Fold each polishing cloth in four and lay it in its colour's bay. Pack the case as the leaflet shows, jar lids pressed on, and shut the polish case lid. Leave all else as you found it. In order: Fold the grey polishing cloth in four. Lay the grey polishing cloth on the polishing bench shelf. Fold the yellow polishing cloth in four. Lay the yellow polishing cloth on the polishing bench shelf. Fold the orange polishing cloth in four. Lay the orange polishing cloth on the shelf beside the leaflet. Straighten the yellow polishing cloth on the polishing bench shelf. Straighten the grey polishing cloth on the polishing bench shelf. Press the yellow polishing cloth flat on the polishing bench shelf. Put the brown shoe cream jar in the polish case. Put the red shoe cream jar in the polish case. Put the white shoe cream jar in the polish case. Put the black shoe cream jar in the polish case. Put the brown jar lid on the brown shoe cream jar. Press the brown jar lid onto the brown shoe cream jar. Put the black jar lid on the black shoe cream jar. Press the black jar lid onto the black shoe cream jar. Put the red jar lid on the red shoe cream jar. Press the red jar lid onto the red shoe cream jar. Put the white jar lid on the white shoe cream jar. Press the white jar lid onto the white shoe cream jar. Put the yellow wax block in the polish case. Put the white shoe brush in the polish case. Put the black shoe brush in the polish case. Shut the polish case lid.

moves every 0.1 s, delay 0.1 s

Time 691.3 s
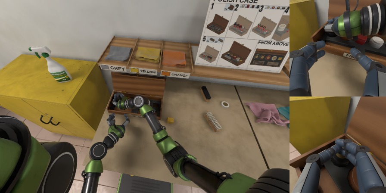C553 R448662371440539570570484569000t500501642i512503646m488505646e537648270 L460659332493532594600499508056t500537645i512464647m488464647e448634192

R501499500i500489495m500491496
R503499501t500497499i500499498m500500498
R504500502t500477503i500519501m500518501
R504500502t500468503i500530501m500527501
R504501502i500527502m500528502
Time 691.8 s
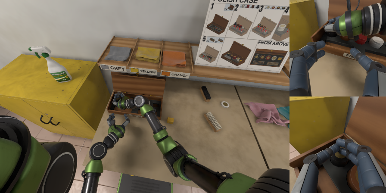C553 R449663372440539570570484569004t500490644i512510646m488512645e537648271 L460659332493532594600499508056t500537645i512464647m488464647e448634192

R505501502t500478501i500521500m500520501
R504500502m500510500
R504500502
R502502501
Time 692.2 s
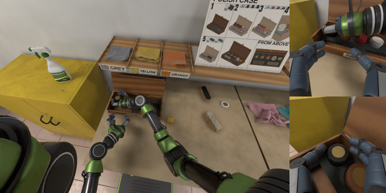C553 R450663373440539570570484569055t500463646i512535647m488536647e538648271 L460659332493532594600499508056t500537645i512464647m488464647e448634192

R501505500
R501507500
R501507500
R501507499
